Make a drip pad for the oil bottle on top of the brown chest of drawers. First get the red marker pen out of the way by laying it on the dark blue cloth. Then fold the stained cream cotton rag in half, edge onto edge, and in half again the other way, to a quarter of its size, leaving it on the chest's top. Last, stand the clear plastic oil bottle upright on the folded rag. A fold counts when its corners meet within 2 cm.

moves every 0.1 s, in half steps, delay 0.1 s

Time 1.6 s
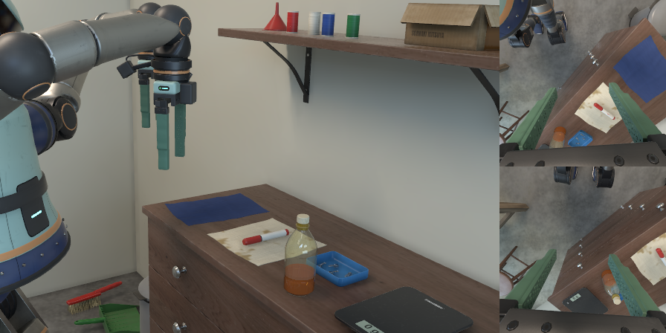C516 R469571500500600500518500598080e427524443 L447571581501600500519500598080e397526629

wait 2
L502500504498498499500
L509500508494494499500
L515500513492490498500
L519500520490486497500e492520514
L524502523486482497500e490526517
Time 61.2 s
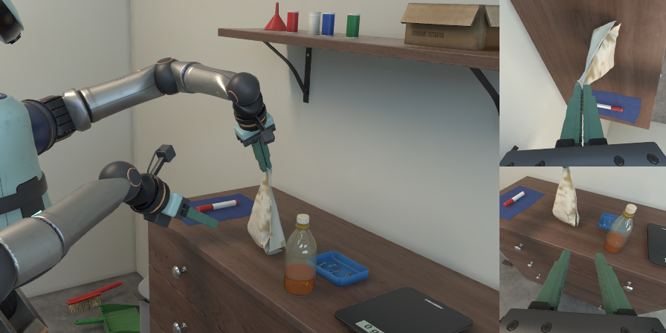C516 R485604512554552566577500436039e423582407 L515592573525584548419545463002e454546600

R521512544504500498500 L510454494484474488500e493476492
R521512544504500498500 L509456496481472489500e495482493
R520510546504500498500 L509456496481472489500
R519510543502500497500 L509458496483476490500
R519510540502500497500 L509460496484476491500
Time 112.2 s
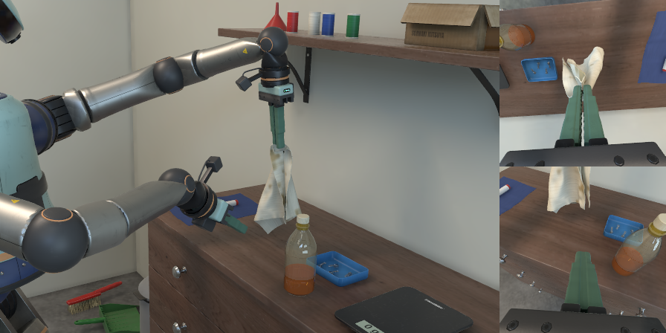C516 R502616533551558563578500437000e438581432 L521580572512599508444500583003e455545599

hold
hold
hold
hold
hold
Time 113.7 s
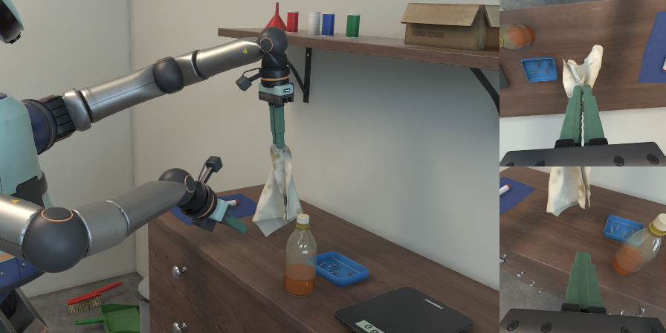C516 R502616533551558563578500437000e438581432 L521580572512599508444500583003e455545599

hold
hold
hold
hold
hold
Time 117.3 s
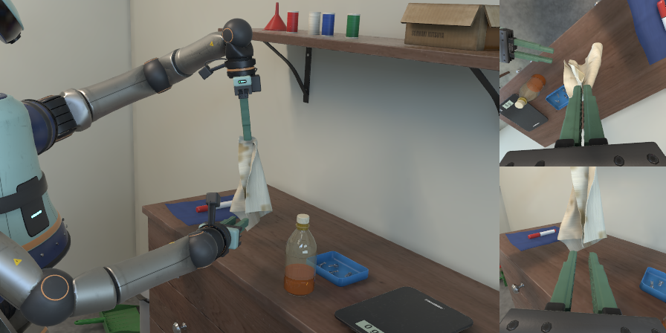C516 R501619553530511595595500470018e428613449 L503577574514599500497500600003e445548616

hold
L500500500
hold
hold
hold
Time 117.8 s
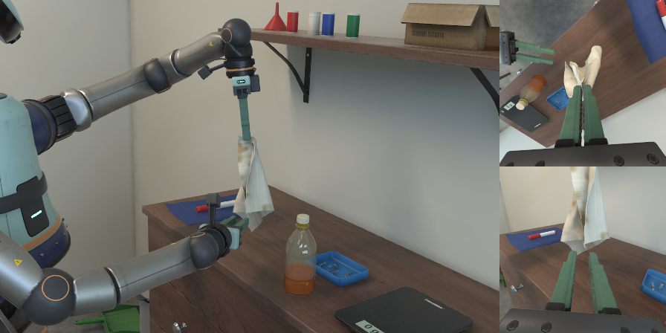C516 R501619553530510595595500470018e428613450 L503577574514599500498500600003e445548616

hold
hold
hold
hold
hold
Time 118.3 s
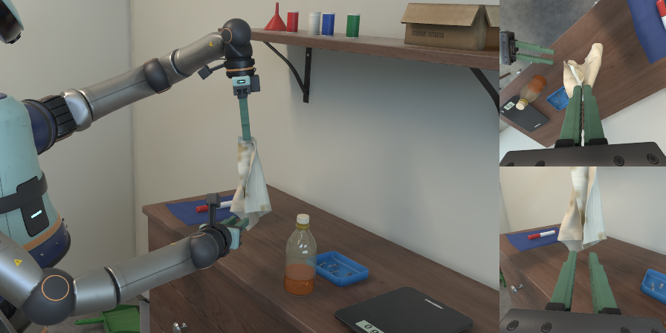C516 R501619553530510595595500470018e428613450 L503577574514599500498500600003e445548616

hold
hold
hold
hold
hold
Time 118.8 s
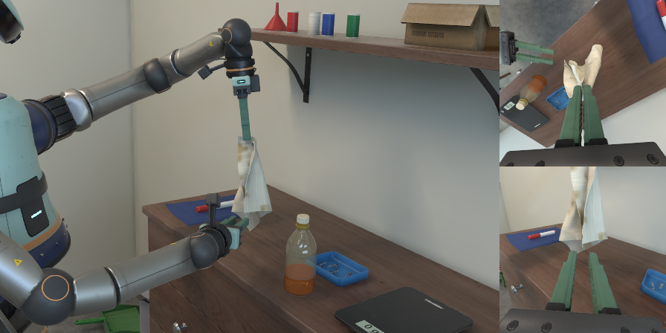C516 R501619553530510595595500470018e428613450 L503577574514599500498500600003e445548616

hold
hold
hold
hold
hold
hold
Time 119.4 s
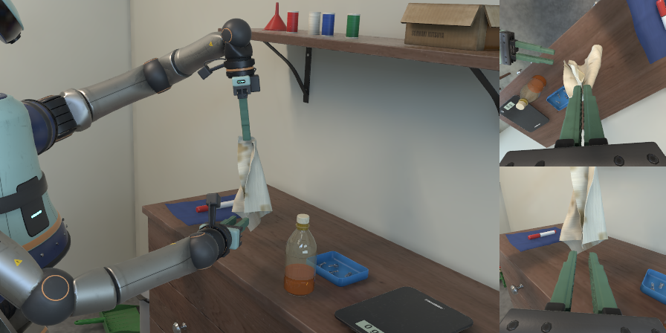C516 R501619553530510595595500470018e428613450 L503577574514599500498500600003e445548616

hold
hold
hold
hold
hold
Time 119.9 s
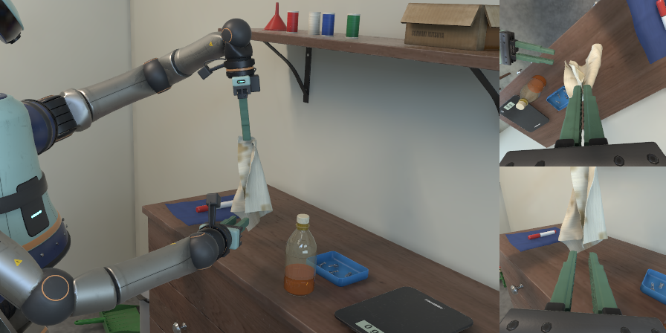C516 R501619553530510595595500470018e428613450 L503577574514599500498500600003e445548616

hold
hold
hold
R503502515
R508504530
R512504536
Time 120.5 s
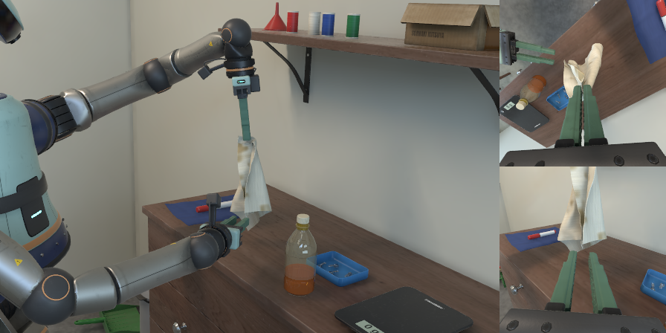C516 R501619555530510595595500470018e428613454 L503577573514599500498500600003e445548616

R512504536
R510504535
R510504535
R511504534
R508504527
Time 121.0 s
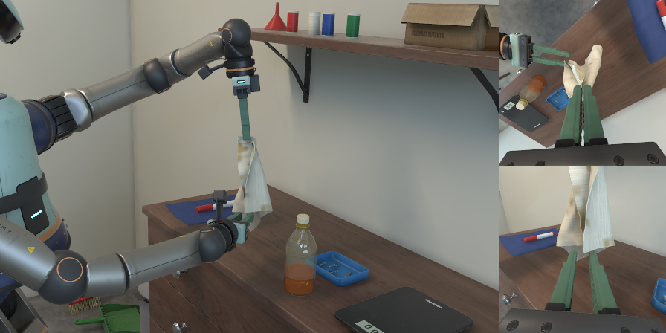C516 R504620565530510595596500470018e430610466 L503577574514599500498500600003e445548616

R504504514
R502502504
hold
hold
hold
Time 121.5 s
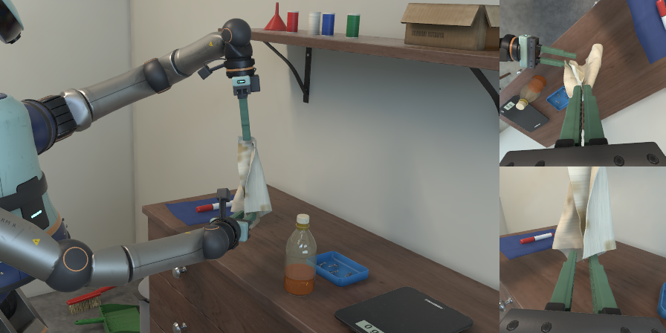C516 R505621568530510595595500470018e430609469 L503577574514599500498500600003e445548616

R500500500
hold
hold
hold
hold
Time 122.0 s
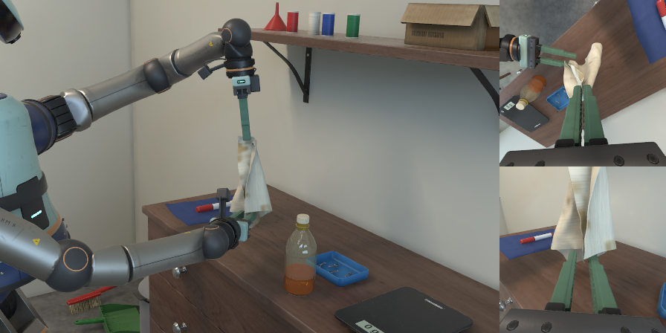C516 R505621568530510595595500470018e430609469 L503577574514599500498500600003e445548616

hold
hold
hold
hold
hold
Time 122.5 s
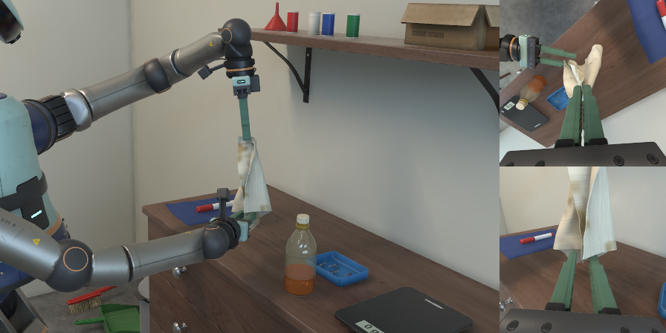C516 R505621568530510595595500470018e430609469 L503577574514599500498500600003e445548616

hold
hold
hold
R500500500500500500482
hold
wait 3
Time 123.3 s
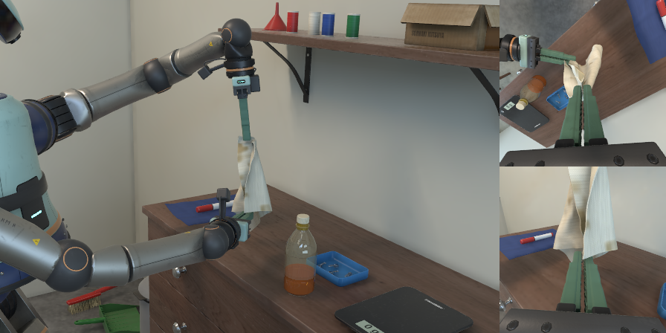C516 R505621568530510595595500470002e430609469 L503577574514599500498500600003e445548616

hold
hold
hold
hold
hold
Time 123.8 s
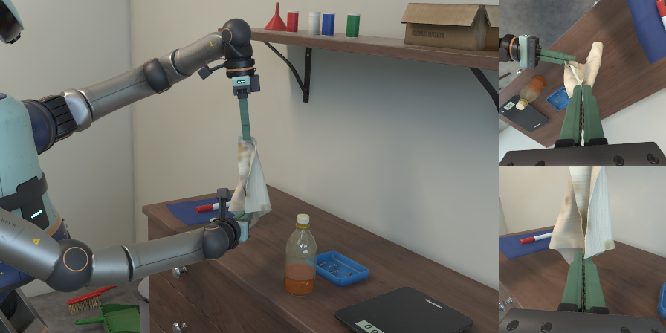C516 R505621568530510595595500470002e430609469 L503577574514599500498500600003e445548616

hold
hold
hold
hold
hold
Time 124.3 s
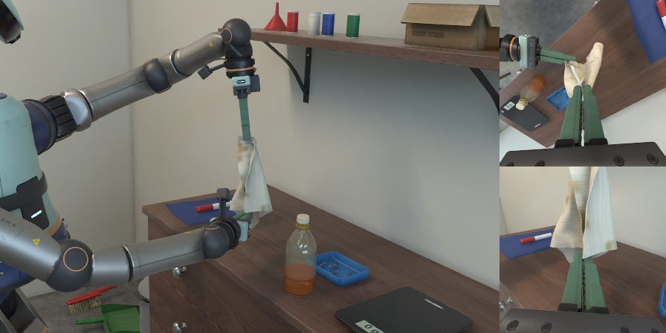C516 R505621568530510595595500470002e430609469 L503577574514599500498500600003e445548616

hold
hold
hold
hold
hold
hold
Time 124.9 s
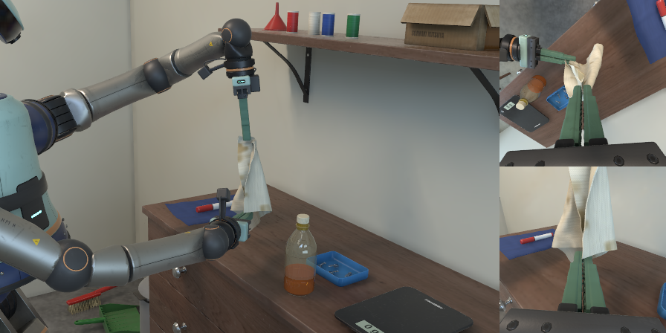C516 R505621568530510595595500470002e430609469 L503577574514599500498500600003e445548616

hold
hold
hold
hold
hold
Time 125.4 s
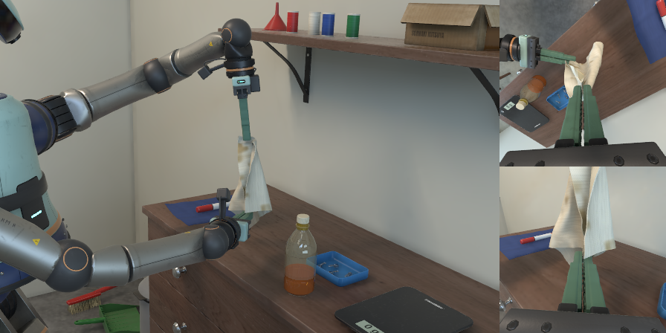C516 R505621568530510595595500470002e430609469 L503577574514599500498500600003e445548616

hold
hold
R501494498497502501500 L505500503499488497500
R503488495495504504500 L511500504498478496500
R506486494493504505500 L515502506496472495500
R506484494493504505500 L517502507496468495500
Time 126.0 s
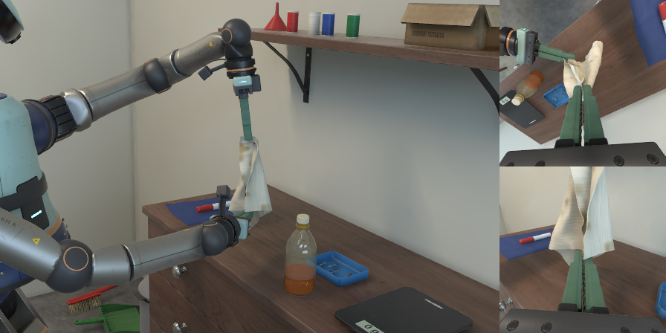C516 R505620567531512594595501469002e431608466 L504577574516599500490501600003e445548616

R505484491493506505500 L517502507497466494500
R505484491493506505500 L518502505497466494500
R505484491493504505500 L518502505495466493500e497494501
R504484493493504505500 L518502508495466493500
R504484493494506506500 L518502508495466493500
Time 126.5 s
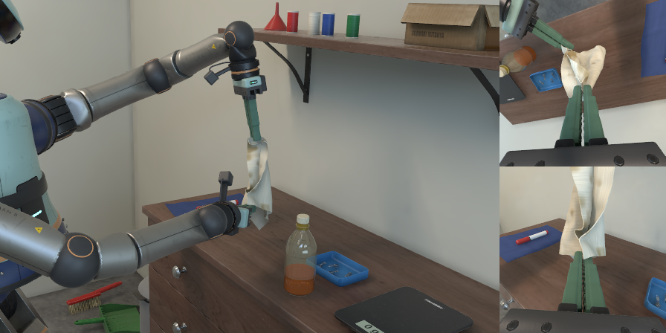C516 R507615565535522591593503464002e436600459 L509578576522598502457508590003e444547616

R504484493494506506500 L517502507497466494500
R507484492493506505500 L517502507496466495500
R507482492493506505500 L519502506497464494500
R505484491493504505500 L518502505497466494500
R505486491493504505500 L517502507495466493500
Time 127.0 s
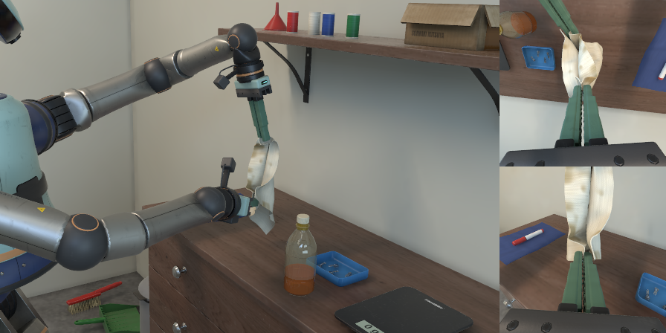C516 R508611564538528588591505459002e439591456 L514578578526596506433514573003e445547615

R505484491493506505500 L518504508495466493500
R504484493493506505500 L518504508496466495500
R506484494493506505500 L517502507496466495500
R507484492492506507500 L517504507497466494500
R504484493492504507500 L517504507495466493500
